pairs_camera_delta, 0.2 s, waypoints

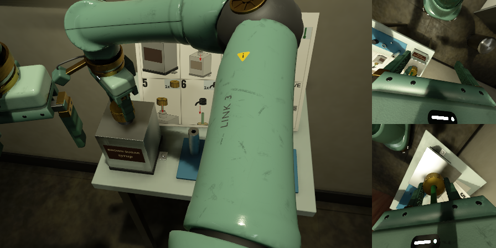R -138 -36 678, 6 60 80, -62 -61 50, 48. L -211 26 446, 6 60 79, -99 11 -2, 110. Camera 696, -6 -60 -79

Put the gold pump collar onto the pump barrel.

R: position x=+0 y=+2 z=+2 rotation rx=+0.9 ry=+9.5 rz=+12.5 grip=-6 | L: position x=+0 y=+0 z=+1
